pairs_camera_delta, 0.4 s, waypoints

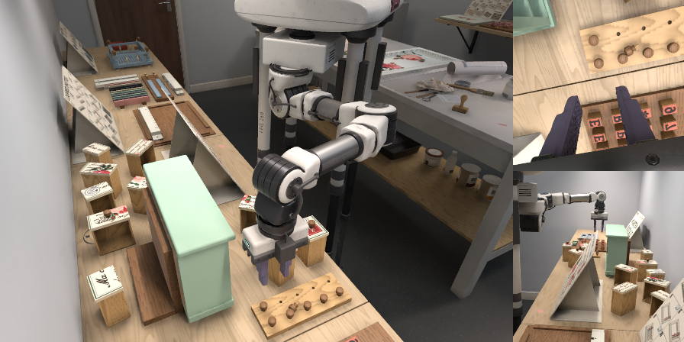R 34 198 679, 0 83 55, 89 -24 37, 36. Base. Camera 718, 0 -83 -55

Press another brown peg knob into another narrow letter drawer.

position x=+3 y=+125 z=+81 rotation rx=-0.2 ry=+0.0 rz=-0.1 | base forward=+0 left=+0 turn_left=+0.0
